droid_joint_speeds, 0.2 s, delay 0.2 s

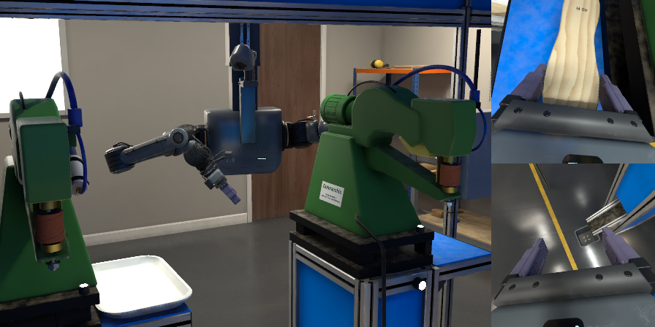R joints 75 56 -59 124 -72 18 -108, 409 -106 1087, 0 64 -77, 100 0 0, 94. L joints 111 51 -120 94 -45 -23 -44, 689 351 1054, 72 10 -68, 14 -99 1, 87. Torso joints 410. Base. Camera 2296 -378 1559, -97 16 -18, 17 99 -1

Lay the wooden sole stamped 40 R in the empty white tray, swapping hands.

[0.00, 0.00, 0.00, 0.00, 0.00, 0.00, 0.00, 0.00, 0.33, 0.92, 0.03, 0.43, 0.12, 0.67, -1.18, 0.18, 0.000, 0.000, 0.000, 0.00]
